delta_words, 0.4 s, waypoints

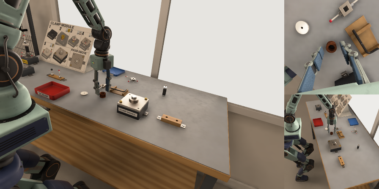R -161 424 765, 0 100 0, 69 0 72, 50. Base. Camera 468, 5 49 87, 99 -11 0

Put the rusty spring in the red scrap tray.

R down 10 tipaway 0 close 40 B500500500
